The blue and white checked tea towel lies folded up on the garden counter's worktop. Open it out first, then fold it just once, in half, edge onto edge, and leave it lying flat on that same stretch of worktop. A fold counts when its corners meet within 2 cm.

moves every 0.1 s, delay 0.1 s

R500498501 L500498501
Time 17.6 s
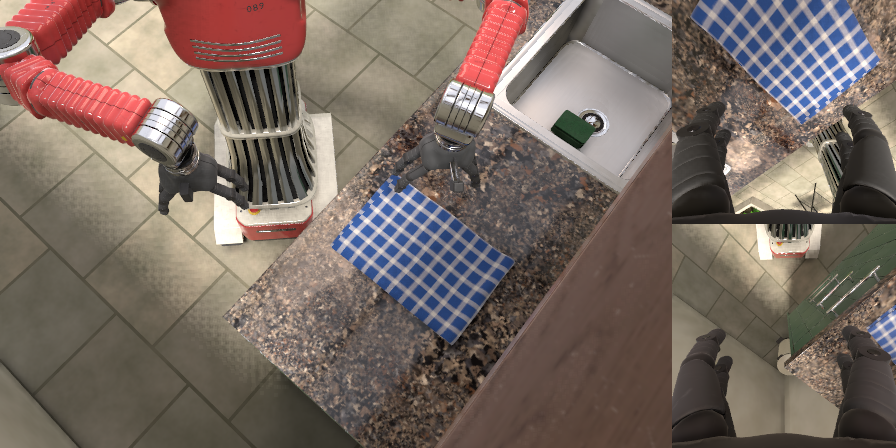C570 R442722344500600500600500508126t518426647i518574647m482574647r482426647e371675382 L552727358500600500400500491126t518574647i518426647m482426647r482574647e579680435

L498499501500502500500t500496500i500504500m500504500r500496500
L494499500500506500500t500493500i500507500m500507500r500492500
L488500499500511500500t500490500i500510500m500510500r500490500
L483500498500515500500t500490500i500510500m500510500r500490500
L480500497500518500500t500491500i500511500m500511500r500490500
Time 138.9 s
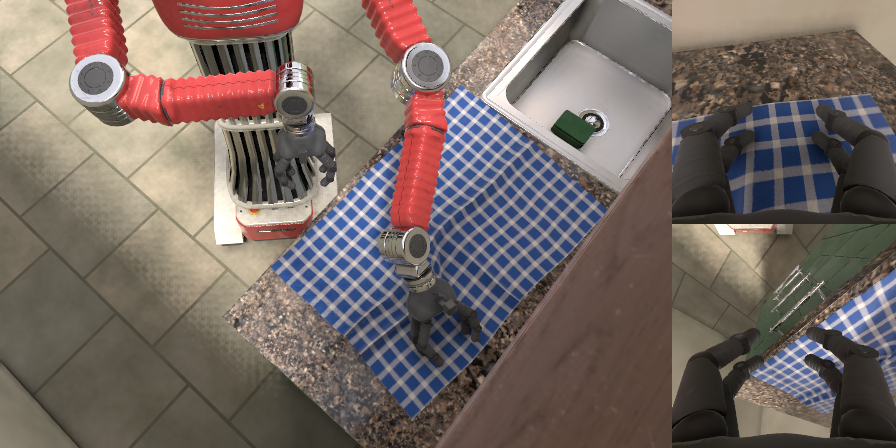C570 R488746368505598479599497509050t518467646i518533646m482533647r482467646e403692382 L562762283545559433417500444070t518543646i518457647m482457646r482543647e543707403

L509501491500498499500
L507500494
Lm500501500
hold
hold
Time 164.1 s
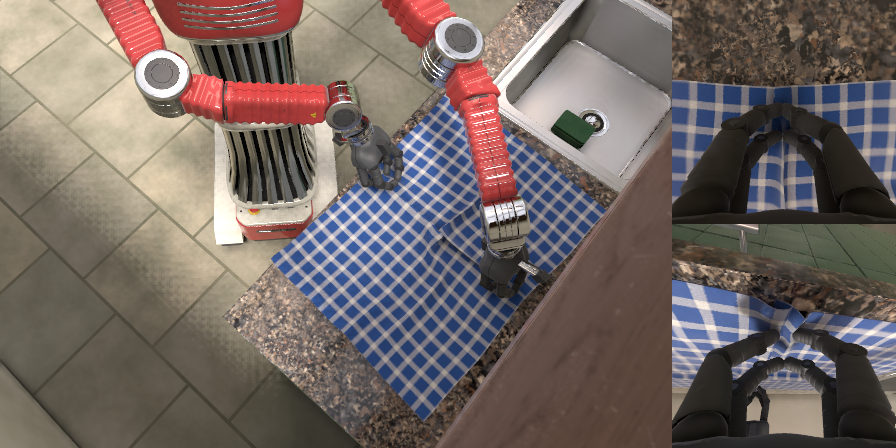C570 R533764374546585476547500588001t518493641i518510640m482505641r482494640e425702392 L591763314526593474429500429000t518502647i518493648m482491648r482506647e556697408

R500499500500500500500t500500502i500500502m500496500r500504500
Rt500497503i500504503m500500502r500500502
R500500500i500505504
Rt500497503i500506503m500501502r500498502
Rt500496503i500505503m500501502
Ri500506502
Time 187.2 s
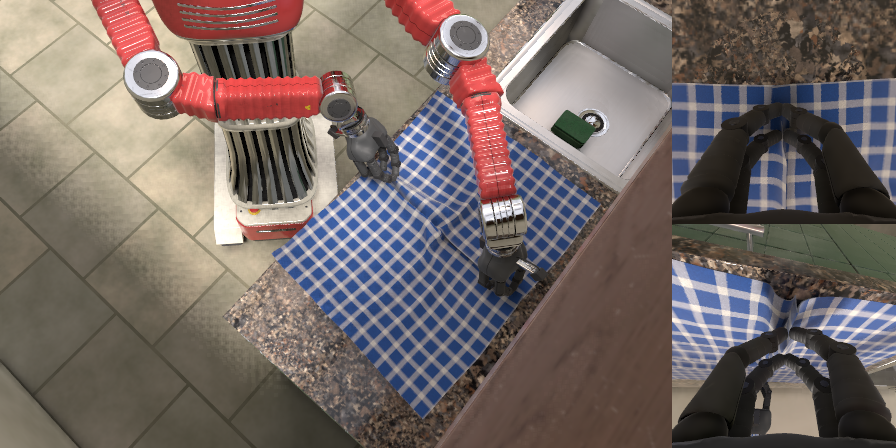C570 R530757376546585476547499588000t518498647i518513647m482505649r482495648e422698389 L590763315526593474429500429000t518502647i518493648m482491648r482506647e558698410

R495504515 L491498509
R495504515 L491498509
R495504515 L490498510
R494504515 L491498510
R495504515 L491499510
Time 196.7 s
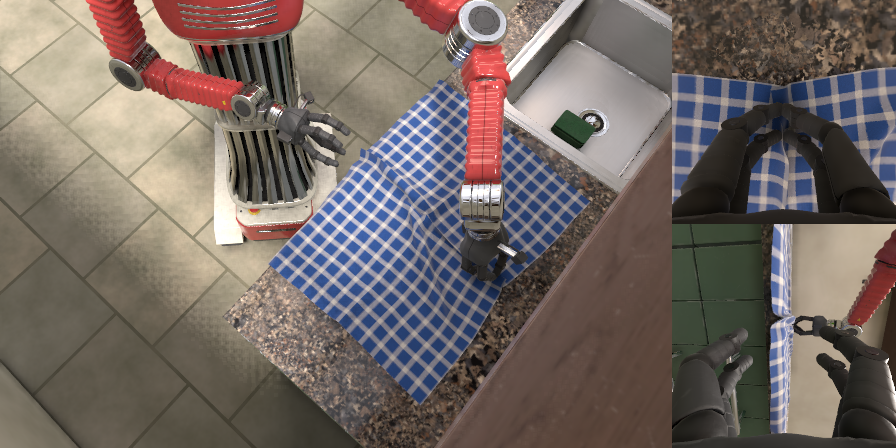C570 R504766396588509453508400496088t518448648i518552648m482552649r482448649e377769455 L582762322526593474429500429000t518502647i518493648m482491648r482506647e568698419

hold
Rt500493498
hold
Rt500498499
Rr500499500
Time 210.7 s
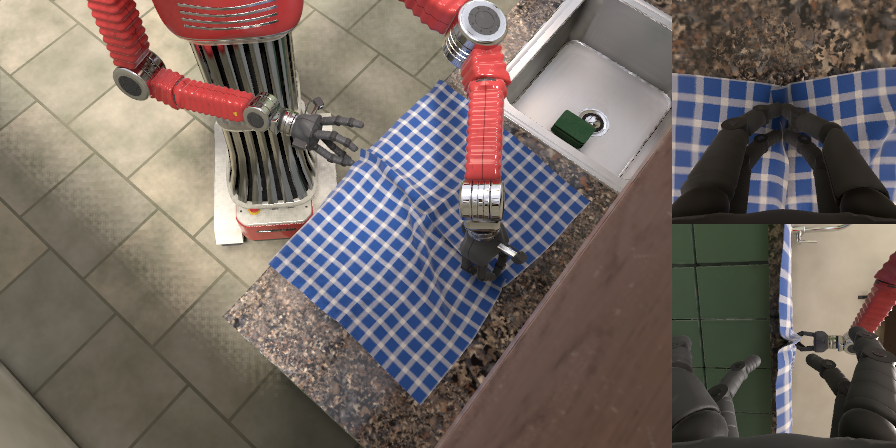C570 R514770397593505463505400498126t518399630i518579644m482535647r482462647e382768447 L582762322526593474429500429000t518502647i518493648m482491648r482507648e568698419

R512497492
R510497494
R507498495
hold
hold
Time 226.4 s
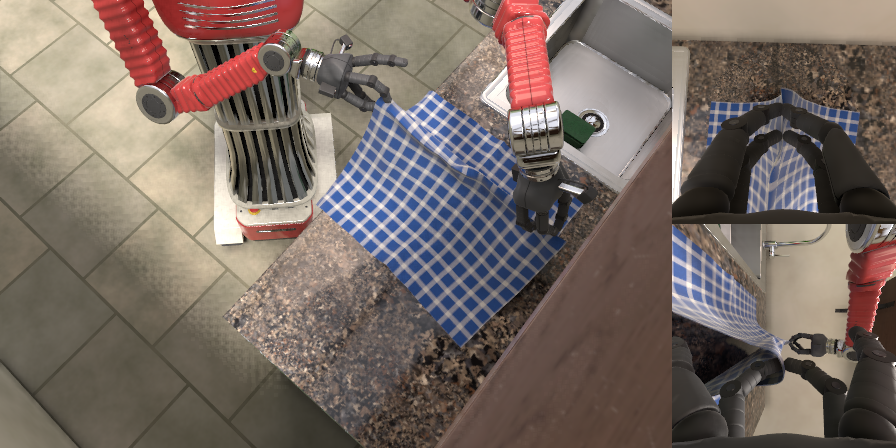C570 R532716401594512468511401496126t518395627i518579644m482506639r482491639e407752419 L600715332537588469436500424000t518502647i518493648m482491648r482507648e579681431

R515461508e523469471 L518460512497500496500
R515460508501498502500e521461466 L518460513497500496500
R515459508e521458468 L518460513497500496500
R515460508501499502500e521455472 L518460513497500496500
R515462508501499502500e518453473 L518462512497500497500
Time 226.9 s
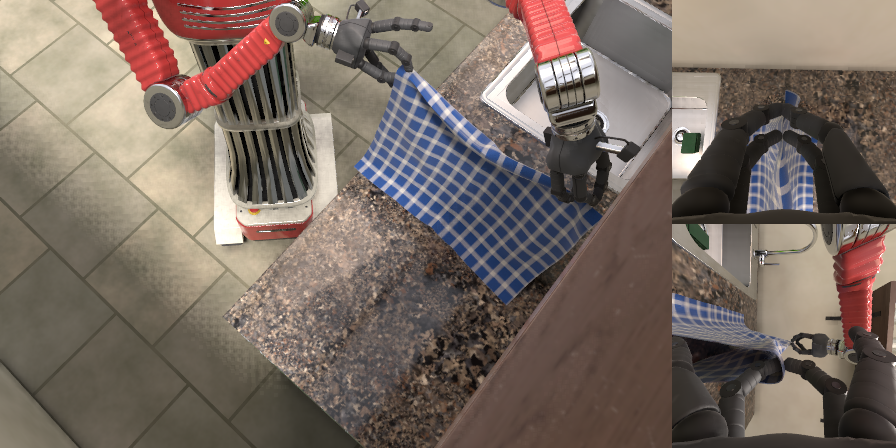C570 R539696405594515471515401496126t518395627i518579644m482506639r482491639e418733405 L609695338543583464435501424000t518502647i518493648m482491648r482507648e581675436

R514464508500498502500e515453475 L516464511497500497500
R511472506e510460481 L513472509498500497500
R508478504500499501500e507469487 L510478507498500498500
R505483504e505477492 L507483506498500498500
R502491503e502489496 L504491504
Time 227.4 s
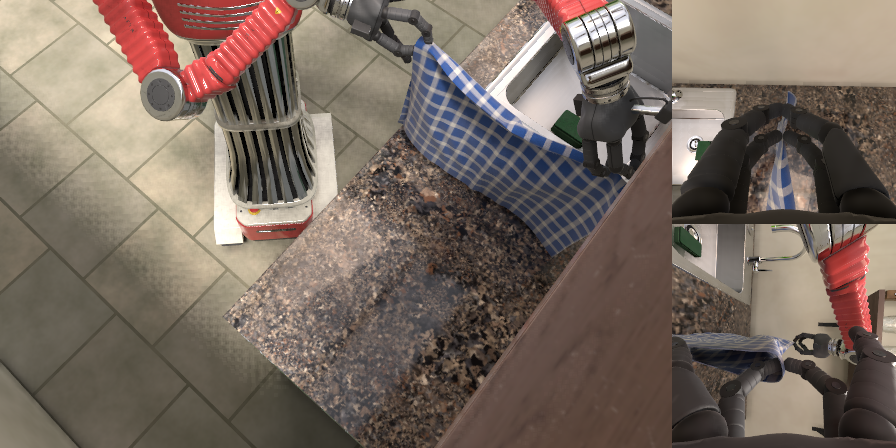C570 R545684407595518473517402496126t518395627i518579644m482506639r482491639e424716397 L615682342546580461435500424000t518502647i518493648m482491648r482507648e582671438

R501495501
hold
hold
hold
hold
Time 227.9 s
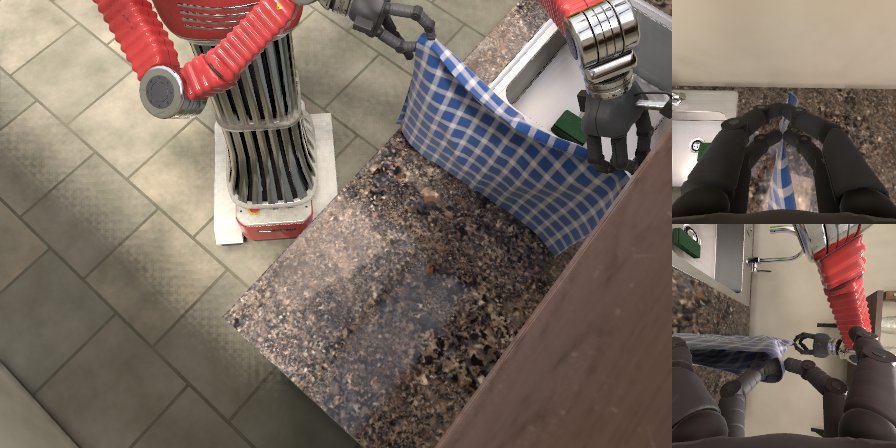C570 R545682407595518473517402496126t518395627i518579644m482506639r482491639e424713396 L616681343547579461435500424000t518502647i518493648m482491648r482507648e582671439

R499499501
hold
hold
hold
hold
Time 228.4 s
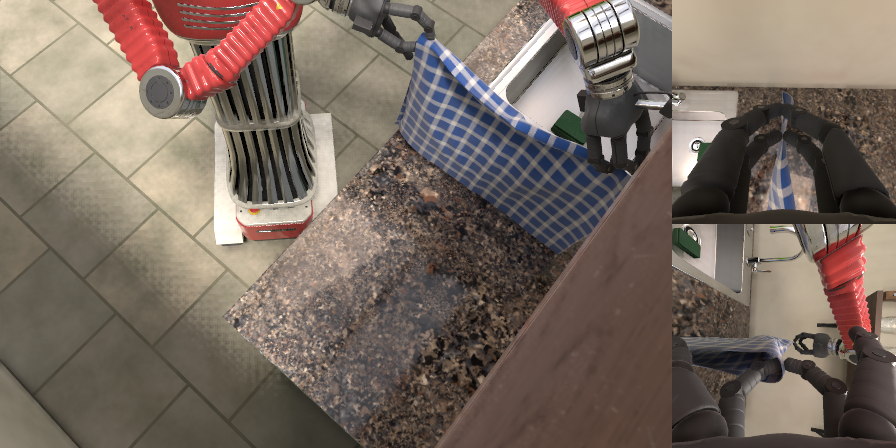C570 R545682407595518473517402496126t518395627i518579644m482506639r482491639e424713396 L616681343547579461435500424000t518502647i518493648m482491648r482507648e582671439

hold
hold
hold
hold
hold
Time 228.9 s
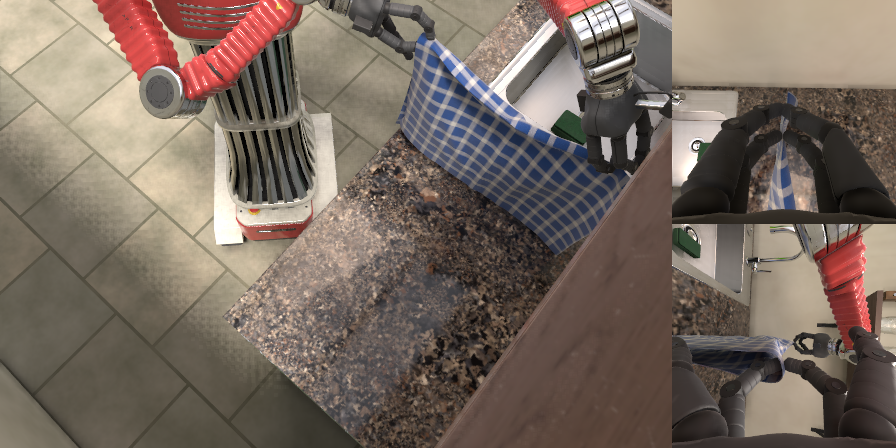C570 R545682407595518473517402496126t518395627i518579644m482506639r482491639e424713396 L616681343547579461435500424000t518502647i518493648m482491648r482507648e582671439

hold
hold
hold
hold
hold
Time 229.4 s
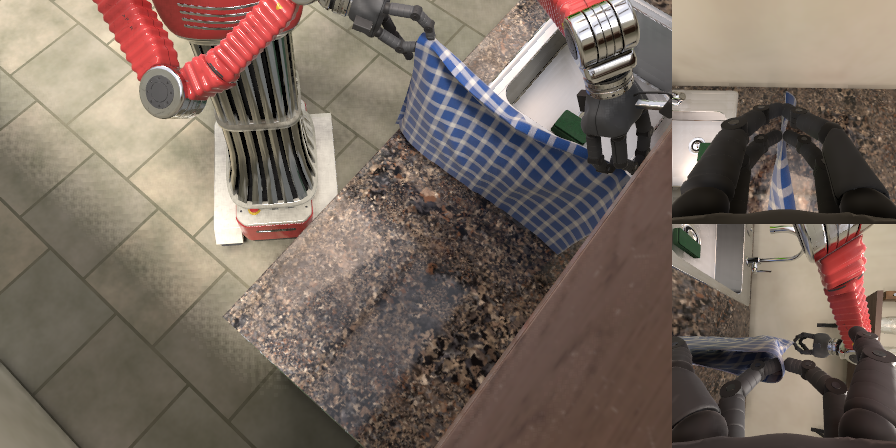C570 R545682407595518473517402496126t518395627i518579644m482506639r482491639e424713396 L616681343547579461435500424000t518502647i518493648m482491648r482507648e582671439

hold
hold
hold
hold
hold
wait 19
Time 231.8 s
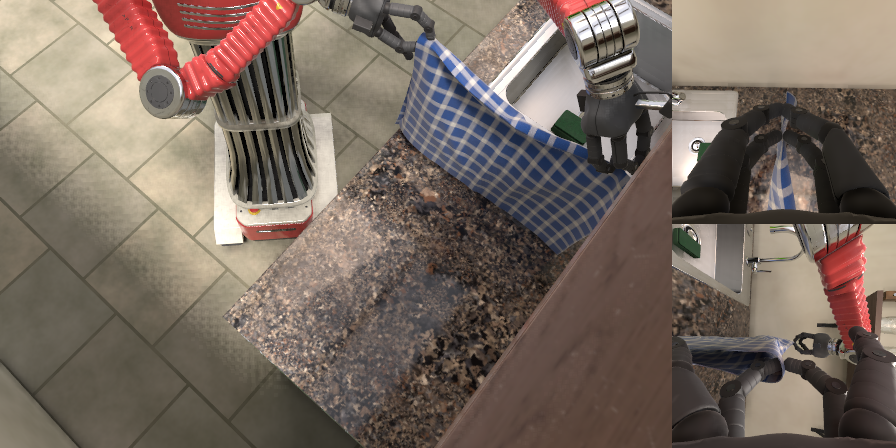C570 R545682407595518473517402496126t518395627i518579644m482506639r482491639e424713396 L616681343547579461435500424000t518502647i518493648m482491648r482507648e582671439

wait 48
Re497493496
Re493481489
Re491472485
Re491468485
Re491468487
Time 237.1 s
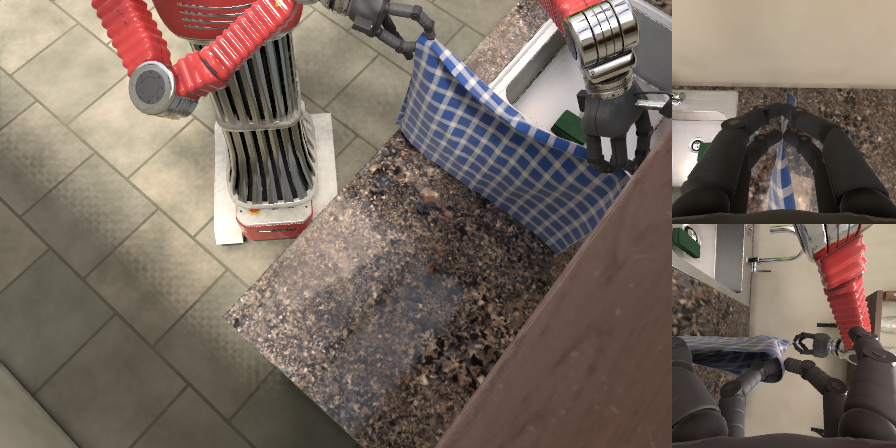C570 R545682407595517473517402496126t518395627i518579644m482506639r482491639e422706392 L616681343547579461435500424000t518502647i518493648m482491648r482507648e582671439

Re492467489
Re493467491
Re493465492
R500499501e494465494
R501499502e497468497 L501498502
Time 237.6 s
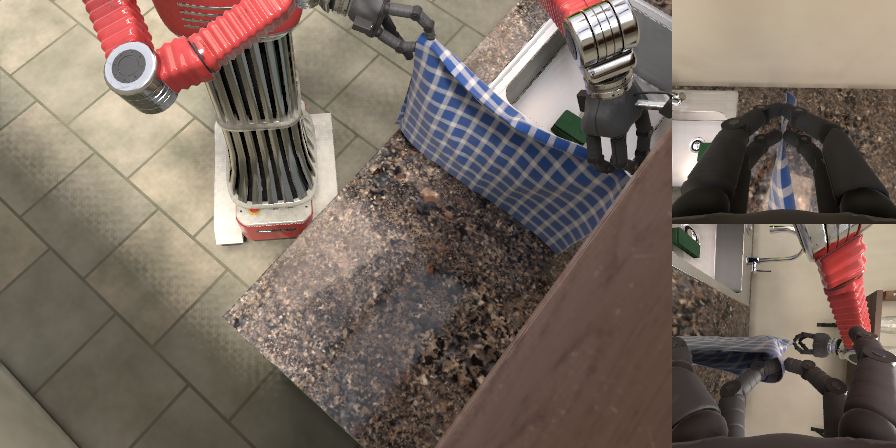C570 R545682407595517472517402496126t518395627i518579644m482506639r482491639e418690387 L616681343547579461435500424000t518502647i518493648m482491648r482507648e582671439

R503498503e501478500 L504497503
R506498506e505487502 L508497505
R509498509e509493504 L512497506499499499500
R511498511 L514497507
R512497511 L515496508499500499500
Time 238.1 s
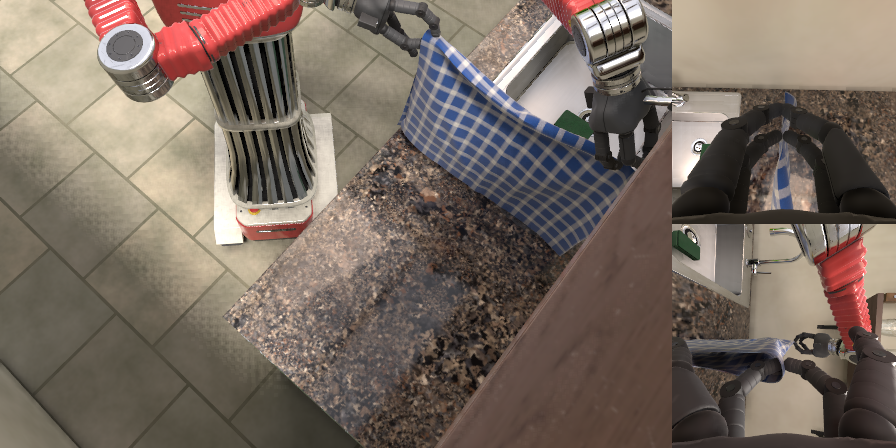C570 R548682410595518473517402496126t518395627i518579644m482506639r482491639e421679387 L620680344548579461436500423000t518502647i518493648m482491648r482507648e583671441

R511498511 L514497508499500499500
R509498508 L511497507499500499500
R506498505 L507498504
R502498503 L503498502
hold
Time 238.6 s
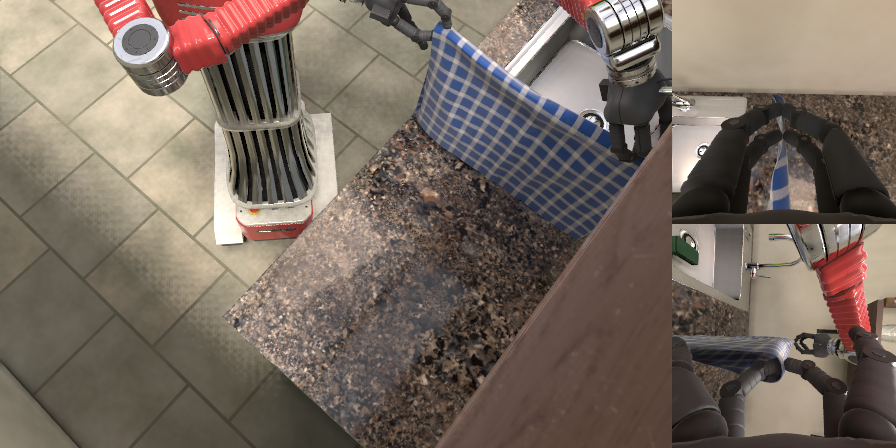C570 R553682413595518473517402496126t518395627i518579644m482506639r482491639e426679390 L625680347548578460436500423000t518502647i518493648m482491648r482507648e584671443

hold
hold
hold
hold
hold
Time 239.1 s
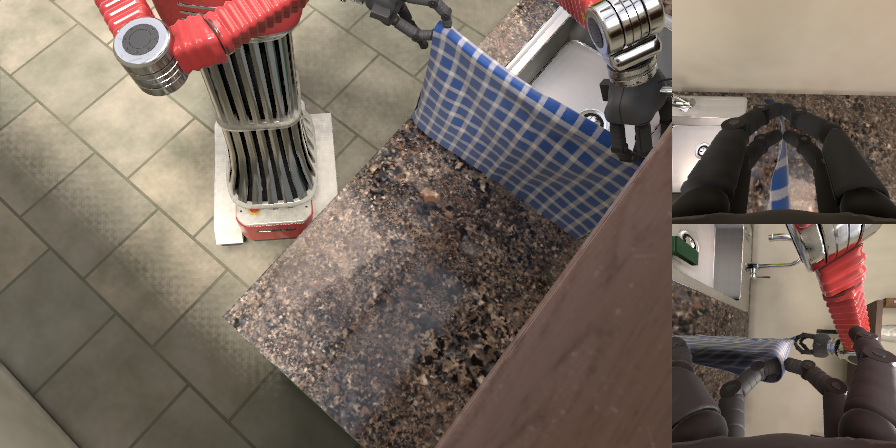C570 R552682413595518473517402496126t518395627i518579644m482506639r482491639e426679390 L625680347548578460436500423000t518502647i518493648m482491648r482507648e584671443

hold
hold
hold
hold
hold
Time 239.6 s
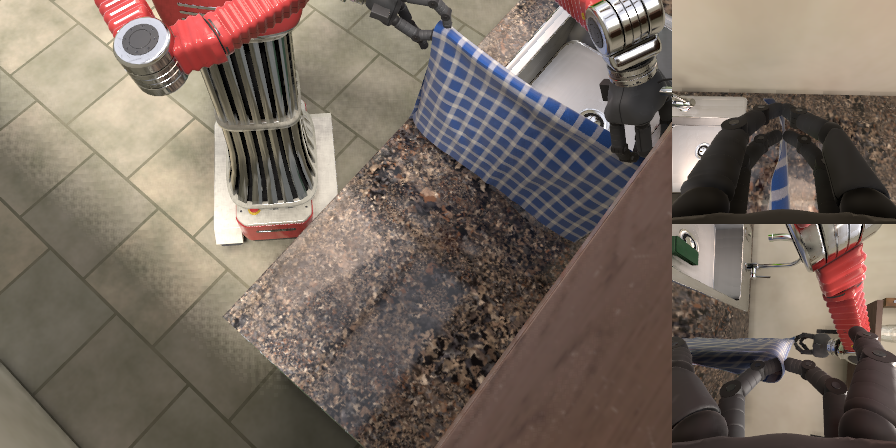C570 R552682413595518473517402496126t518395627i518579644m482506639r482491639e426679390 L625680347548578460436500423000t518502647i518493648m482491648r482507648e584671443

hold
hold
hold
hold
hold
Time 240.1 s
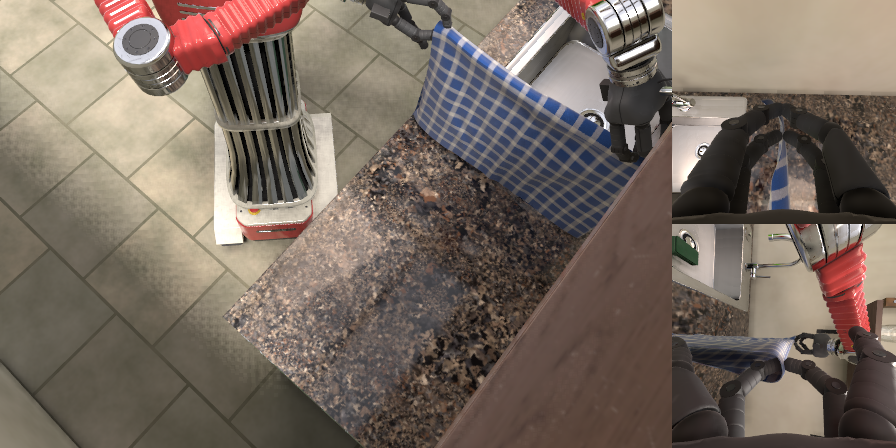C570 R552682413595518473517402496126t518395627i518579644m482506639r482491639e426679390 L625680347548578460436500423000t518502647i518493648m482491648r482507648e584671443

hold
hold
hold
hold
hold
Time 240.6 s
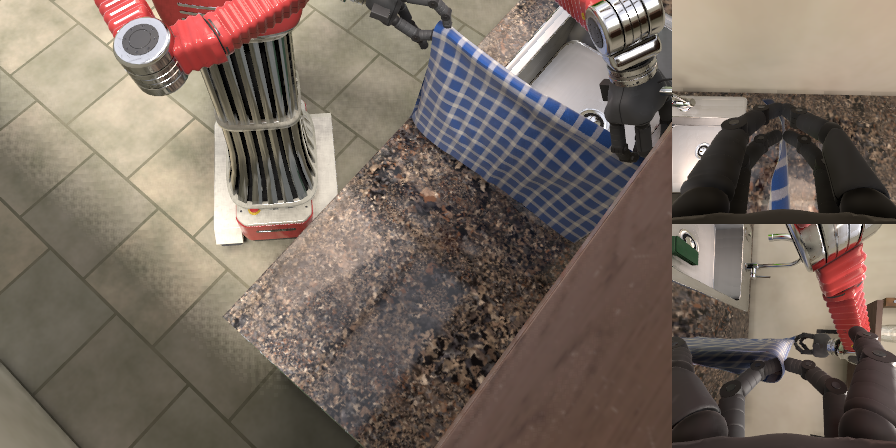C570 R552682413595518473517402496126t518395627i518579644m482506639r482491639e426679390 L625680347548578460436500423000t518502647i518493648m482491648r482507648e584671443

hold
hold
hold
hold
hold
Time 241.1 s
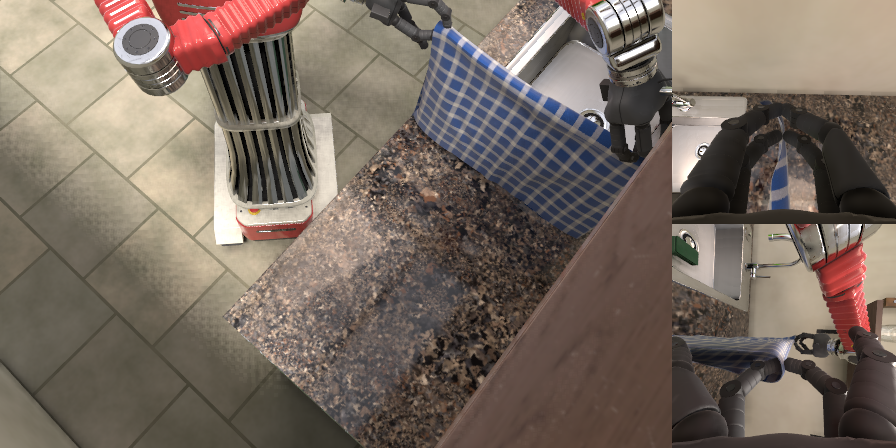C570 R552682413595518473517402496126t518395627i518579644m482506639r482491639e426679390 L625680347548578460436500423000t518502647i518493648m482491648r482507648e584671443

hold
hold
hold
hold
hold
hold
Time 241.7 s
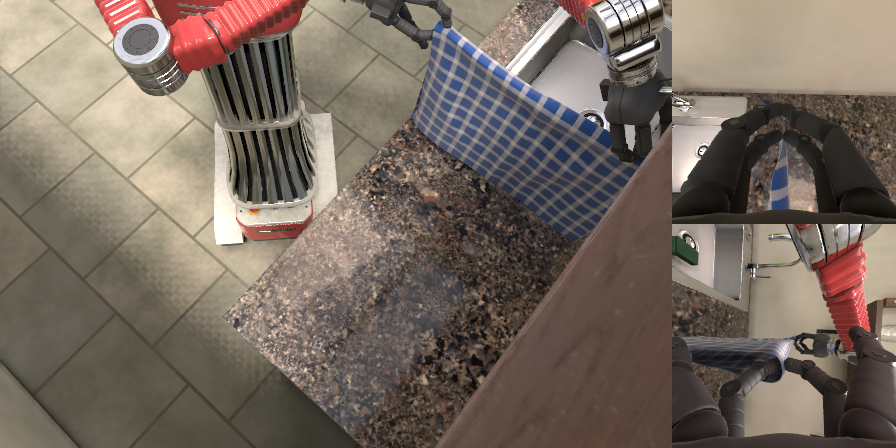C570 R552682413595518473517402496126t518395627i518579644m482506639r482491639e426679390 L625680347548578460436500423000t518502647i518493648m482491648r482507648e584671443

hold
hold
hold
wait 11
R493501493503501500500 L493501493499500501500
R485503484507502499500 L485504484
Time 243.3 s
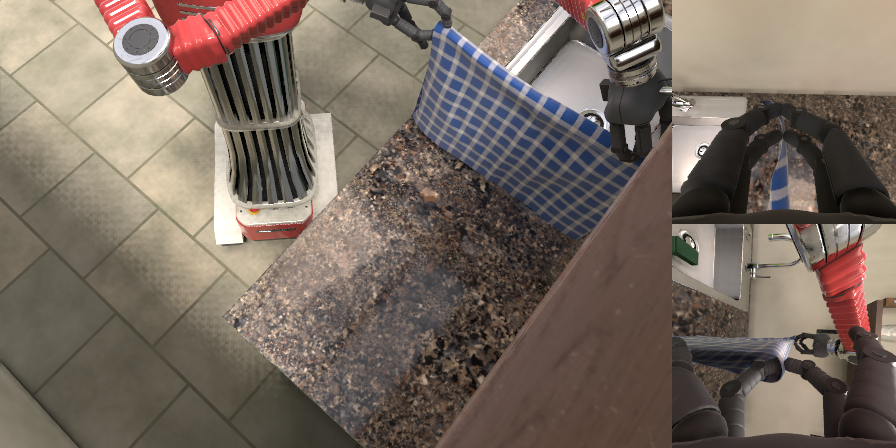C570 R552682413595518473517402495126t518395627i518579644m482506639r482491639e426679390 L625680347548578460436500423000t518502647i518493648m482491648r482507648e584671443

R475506471512504498500e472514487 L475509472499500502500
R469510464515506498500e466518486 L469512465498501503500
R471516466516506497500e468524489 L470520466499502502500
R476523472516507497500 L475527472500503500500
R481529477516507497500 L479533478500503499500
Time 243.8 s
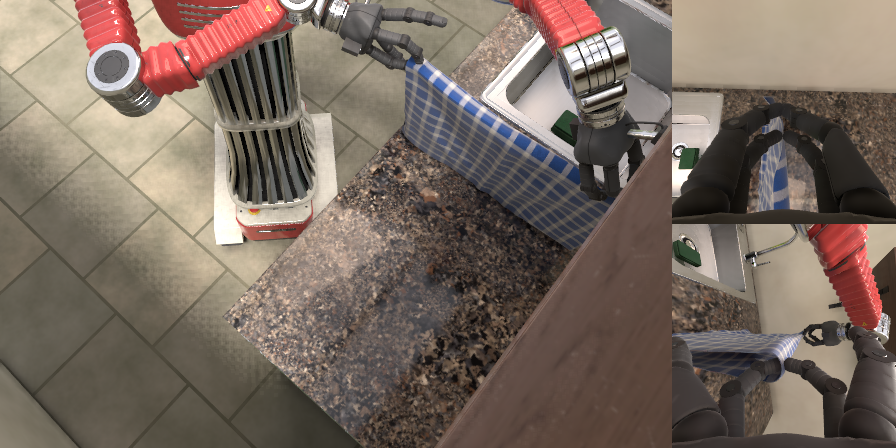C570 R539689396592522469511406468126t518395627i518579644m482506639r482491639e410690383 L611689330545579458434497425000t518502647i518493648m482491648r482507648e579673432

R482533479516508497500 L481536480500504498500
R483535480515508497500e483536503 L481536480500504497500
R483534479515508497500 L482535480500504497500
R483533479515508497500 L481535480500504498500
R482530478515508497500 L481532481499503499500
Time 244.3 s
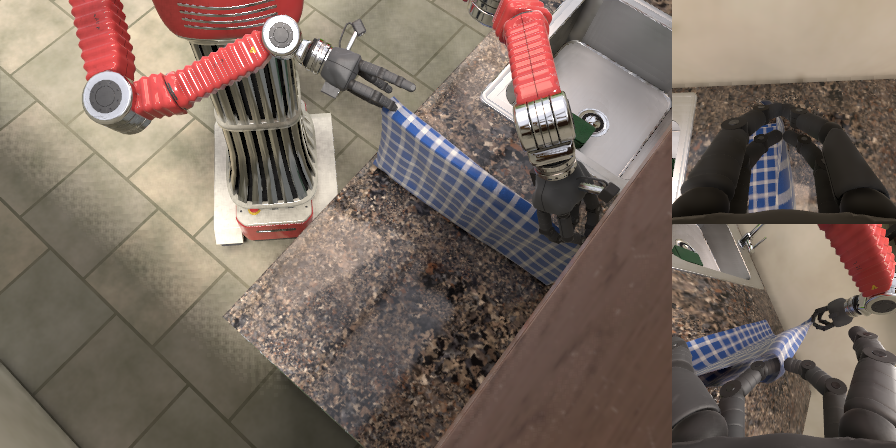C570 R531706386589526463502417445126t518395627i518579644m482506639r482491639e402706384 L603707320545577455430500429000t518502647i518493648m482491648r482507648e576679427

R482530478515508497500e481528507 L481531481498502499500
R481530478515509496500e482526508 L481531481498502498500
R482530478515509496500 L481531480498503498500
R481530477515509497500 L481531480498503498500
R481530477515509497500 L481531480498502498500
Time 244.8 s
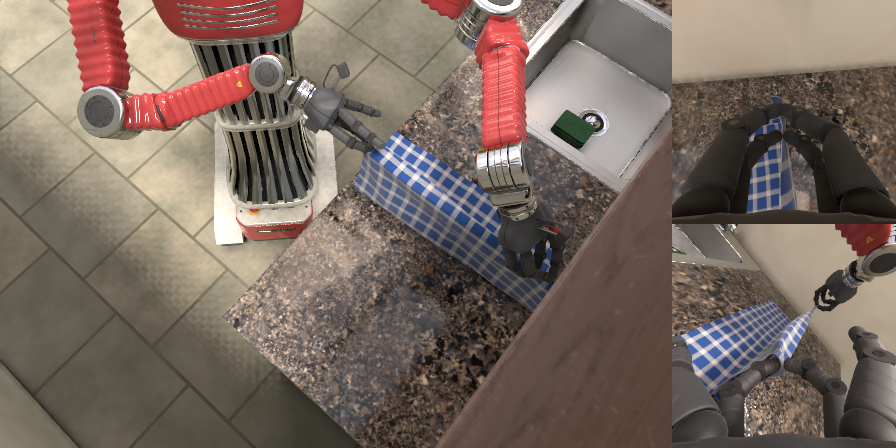C570 R521724372585533458486437424126t518395627i518579644m482506639r482491639e391723389 L592726308545575451426500432000t518502647i518493648m482491648r482507648e569687419

R482529478515509497500 L481530481498502499500
R481531478515509497500e485517510 L480532481498502499500
R482529478515508497500 L481531480498502498500
R481529477515509496500 L481530480498502498500
R481529478515509496500 L481529480498502498500
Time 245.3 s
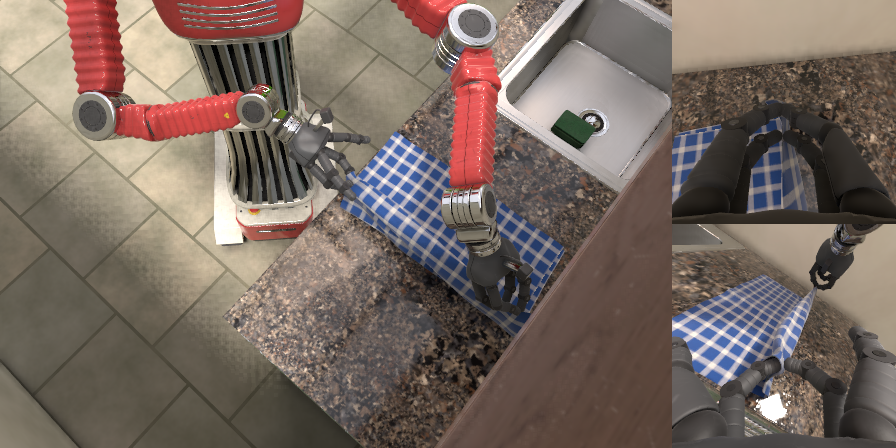C570 R511740360580540455471461413126t518395627i518579644m482506639r482491639e384732394 L583742297545572448424501435000t518502647i518493648m482491648r482507648e559694410

R481527477514510497500 L480526480497503498500
R480525476513510497500e490509507 L478525480496503497500
R479523476513511496500e490508506 L479522479496503497500
R478523476513511496500e491509507 L478521479496503497500
R481519479511510497500 L481517482496503497500
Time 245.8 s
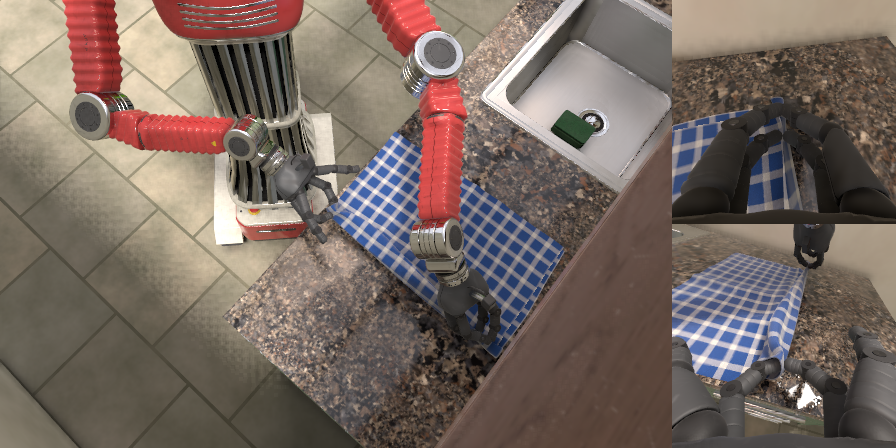C570 R502753348575546452455483413126t518395627i518579644m482506639r482491639e380736398 L573754287546568442421501438000t518502647i518493648m482491648r482507648e547700403

R485515483509508498500 L485514485496503498500
R488512488507506498500 L489510488497502498500
R491508491505504498500 L491507492
R495503496503503499500 L495503497499501499500
L499500500
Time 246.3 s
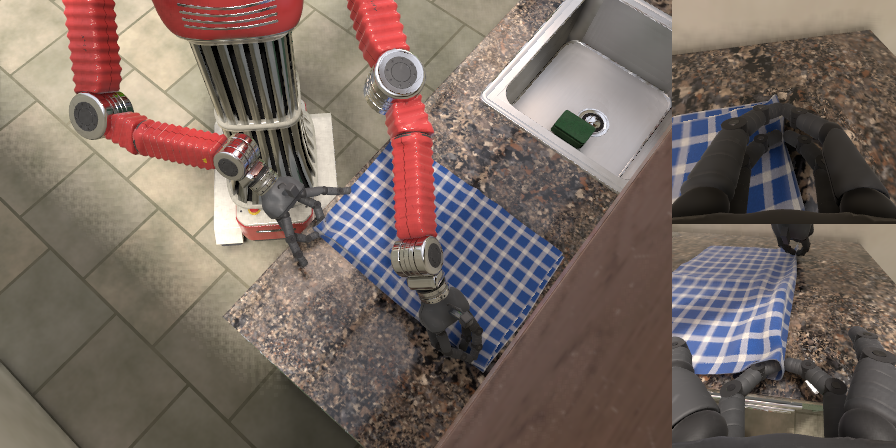C570 R495760340571550450445496417126t518395627i518579644m482506639r482491639e378739400 L567761280546564438419501441000t518502647i518493648m482491648r482507648e530704396

hold
hold
hold
hold
hold
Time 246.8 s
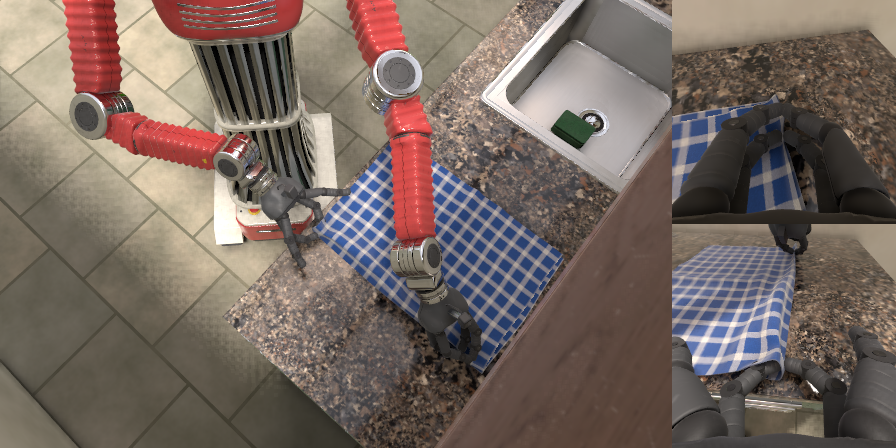C570 R495760340571550450444497417126t518395627i518579644m482506639r482491639e378739400 L567761280545563437419500442000t518502647i518493648m482491648r482507648e529704396

hold
hold
hold
hold
hold
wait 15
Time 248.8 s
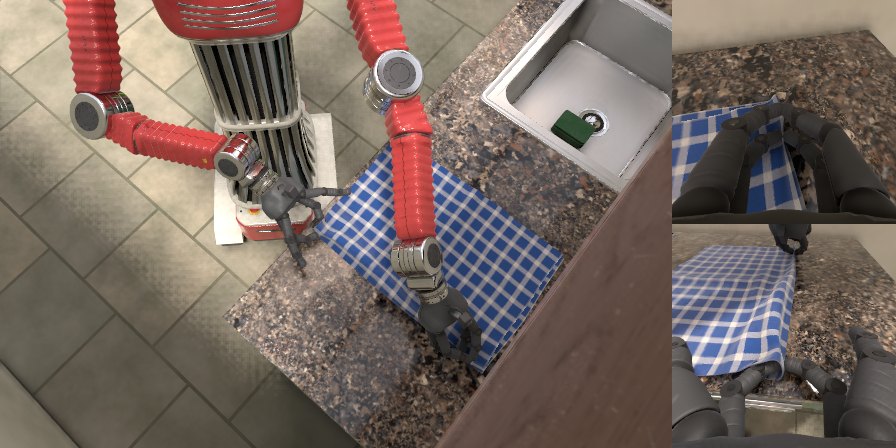C570 R495760341571550450444497417126t518395627i518579644m482506639r482491639e378739400 L567761280545563437419500442000t518502647i518493648m482491648r482507648e529704396

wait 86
Rm500505504r500504501
Rm500513505
Rm500513505r500504502
Rm500513504r500500502
Rm500513503r500498503
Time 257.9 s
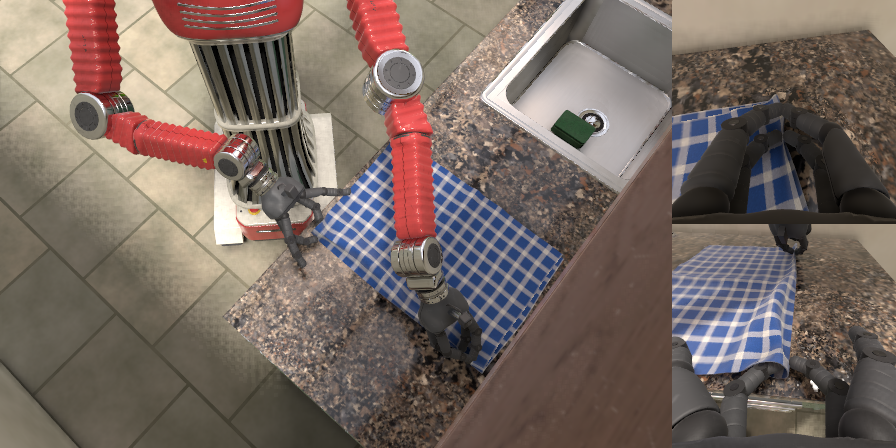C570 R495760341571550450444497417126t518395627i518579644m482516643r482494641e378739400 L567761280545563437419500442000t518502647i518493648m482491648r482507648e529704396

Rm500512502r500497503
Rm500510501r500497503
Rr500497503
hold
Rm500502500
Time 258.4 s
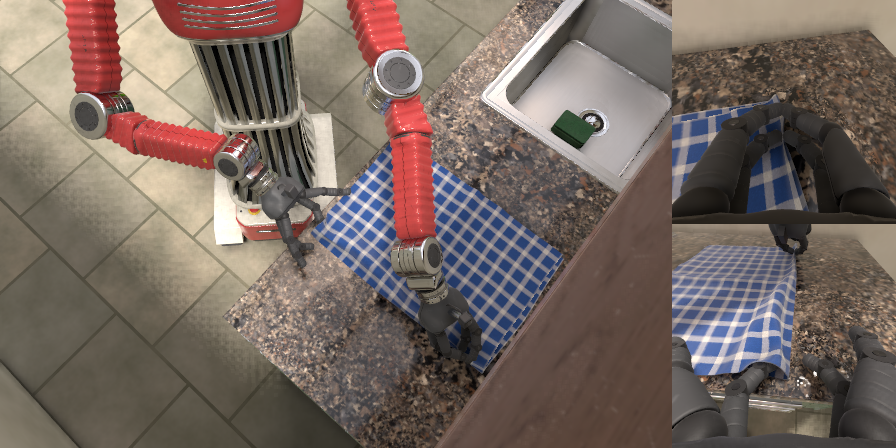C570 R495760341571550450444497417126t518395627i518579644m482531646r482490645e378739400 L567761280545563437419500442000t518502647i518493648m482491648r482507648e529704396

Rt500501501
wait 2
R497498503 L497498499t500474484i500537475m500537476r500464476
R494497505 L495498497499501499500t500485490i500525484m500525485r500475485
R492497507 L493497496t500508497i500500495m500501495r500500495
R492497508 L494497497499501499500t500522500i500481499m500483499r500519499
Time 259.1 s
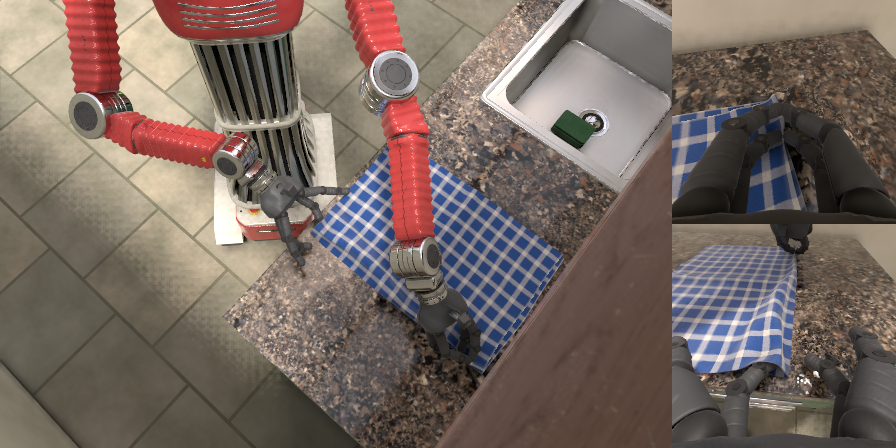C570 R494760341571550450444497417126t518396628i518579644m482533646r482489647e377740401 L566761279545563437419500442000t518502647i518493648m482491648r482507648e527704395

R490496510 L492496496498501499500t500519500i500479500m500480500r500523500
R487494511 L492494496498502499500t500518501m500480502r500522502e489499496
R483487513499499501500e479496500 L490485496500501500500m500491501r500510501e504494499
R480478514498498502500 L491475499501499501500r500502500e525488503
R478471514497497502500 L494466506503498502500e541483507
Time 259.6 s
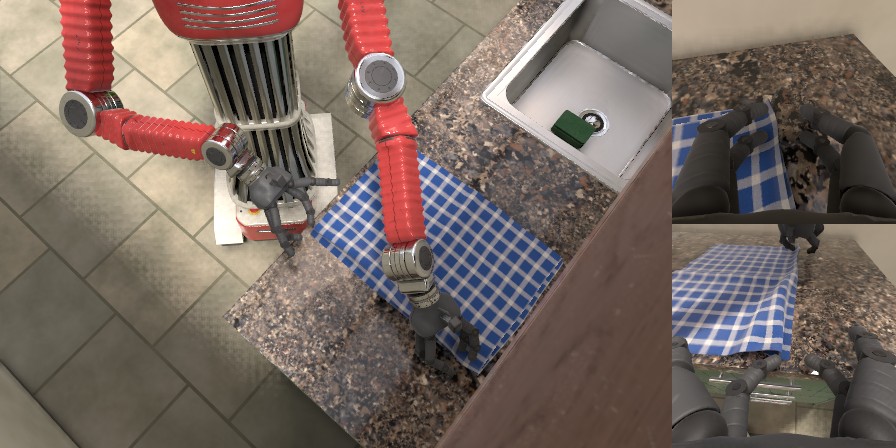C570 R487757347571550450444496417126t518396628i518579644m482533646r482489647e367739402 L561757276545562435417501444038t518527646i518473647m482471647r482529647e526701394

R478468513496497502500 L495463513504498504500i500499500m500501500
R482474509497498502500 L499467522505498504500
R488482505498498502500 L504477530505497504500
R492488502498498502500 L509484538505497504500
R492488501 L512483545505497505500
